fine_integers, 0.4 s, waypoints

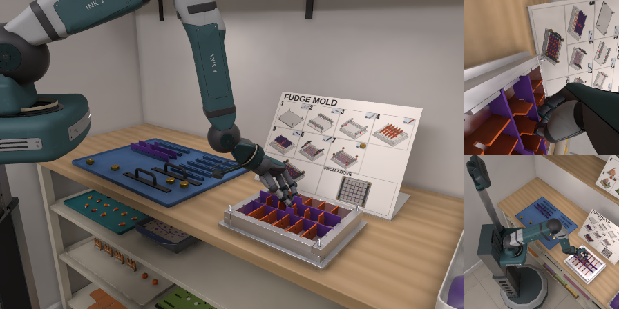R 620 11 904, 42 -46 -78, 73 68 -1, 0, tips 15 41 124, 24 55 125, 6 55 126. Base. Camera 336 -772 1309, 17 93 -33, 98 -18 0
62042,1138,90371,9970,22974,-3612,0,1508,4112,12423,2413,5482,12549,611,5479,12620,0,0,0

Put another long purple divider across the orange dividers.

62016,1130,90420,9969,22975,-3630,965,1504,3542,12435,2424,6031,12545,608,6016,12626,-1,0,3
